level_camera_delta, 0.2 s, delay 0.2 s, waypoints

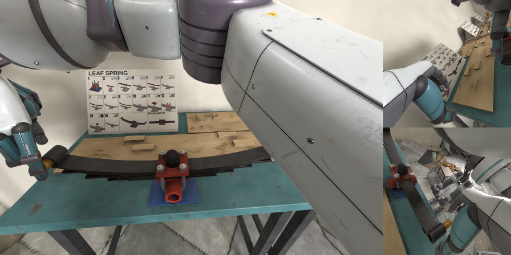R -333 217 248, -8 99 14, 59 16 -79, 64, tips 21 0 153, 21 115 155, 9 54 93. L -529 206 405, 19 97 18, -69 26 -68, 57, tips 21 -19 153, 30 -97 155, 6 -96 155. Base. Head -4 31. Camera 391, 0 52 86, 100 0 0

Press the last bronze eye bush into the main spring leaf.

R498501503495519497499t500500500i500499500m500499500 L500500500500500500499t500500500i500499500m500500500 B500500500
